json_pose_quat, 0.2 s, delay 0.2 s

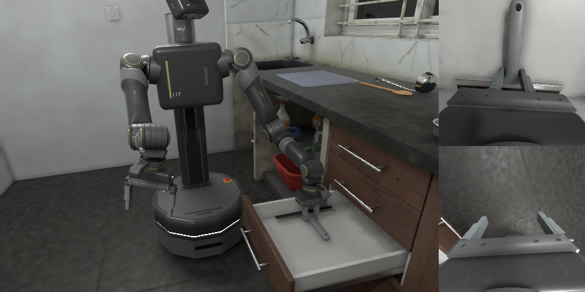R 671 -204 662, 7 -21 -98, -35 -92 17, 110. L 539 379 404, 10 -1 -99, 0 -100 0, 34. Camera 1353 -128 1120, -90 18 -40, 21 98 -5
{"right": {"position": [0.671, -0.204, 0.662], "rotation": [0.098, 0.979, -0.173, 0.052], "gripper": 0.110}, "left": {"position": [0.539, 0.379, 0.404], "rotation": [0.003, 0.999, 0.000, 0.051], "gripper": 0.034}}

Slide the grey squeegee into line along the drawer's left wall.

{"left": {"position": [0.536, 0.380, 0.403], "rotation": [0.003, 0.999, 0.000, 0.044], "gripper": 0.040}}
